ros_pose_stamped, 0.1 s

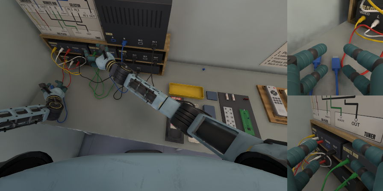R 593 248 1016, 70 72 -4, 72 -70 0, 49, tips 19 -33 131, 19 33 131, -19 33 131, -19 -33 131. L 502 511 852, 83 47 -31, 49 -87 1, 23, tips 19 19 131, 19 -19 131, -19 -19 131, -19 19 131. Base. Head 0 60. Camera 120 3 1415, 49 0 -87, 0 -100 0
right_pose: {position: {x: 0.5927, y: 0.2476, z: 1.0156}, orientation: {x: -0.663, y: -0.280, z: -0.639, w: 0.271}}
right_gripper: {position: 0.0493}
right_thumb: {thumb_x: 0.0186, thumb_y: -0.0329, thumb_z: 0.1312}
right_index: {index_x: 0.0186, index_y: 0.0325, index_z: 0.1310}
right_middle: {middle_x: -0.0186, middle_y: 0.0327, middle_z: 0.1312}
right_ring: {ring_x: -0.0186, ring_y: -0.0326, ring_z: 0.1309}
left_pose: {position: {x: 0.5025, y: 0.5110, z: 0.8518}, orientation: {x: -0.782, y: -0.209, z: -0.568, w: 0.147}}
left_gripper: {position: 0.0227}
left_thumb: {thumb_x: 0.0185, thumb_y: 0.0194, thumb_z: 0.1311}
left_index: {index_x: 0.0186, index_y: -0.0195, index_z: 0.1309}
left_middle: {middle_x: -0.0186, middle_y: -0.0190, middle_z: 0.1312}
left_ring: {ring_x: -0.0186, ring_y: 0.0193, ring_z: 0.1309}
base: {forward: 0.0000, left: 0.0000, turn_left: 0.000}
head: {pan: 0.001, tilt: 1.052}

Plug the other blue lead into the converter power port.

right_pose: {position: {x: 0.5926, y: 0.2474, z: 1.0155}, orientation: {x: -0.663, y: -0.280, z: -0.639, w: 0.271}}
right_gripper: {position: 0.0494}
right_thumb: {thumb_x: 0.0186, thumb_y: -0.0326, thumb_z: 0.1312}
right_index: {index_x: 0.0186, index_y: 0.0320, index_z: 0.1310}
right_middle: {middle_x: -0.0186, middle_y: 0.0324, middle_z: 0.1312}
right_ring: {ring_x: -0.0186, ring_y: -0.0325, ring_z: 0.1309}
left_pose: {position: {x: 0.4982, y: 0.5101, z: 0.8446}, orientation: {x: -0.782, y: -0.219, z: -0.562, w: 0.155}}
left_gripper: {position: 0.0228}
left_index: {index_x: 0.0186, index_y: -0.0194, index_z: 0.1310}
left_middle: {middle_x: -0.0186, middle_y: -0.0193, middle_z: 0.1312}
left_ring: {ring_x: -0.0186, ring_y: 0.0196, ring_z: 0.1310}
base: {forward: 0.0001, left: -0.0001, turn_left: 0.000}
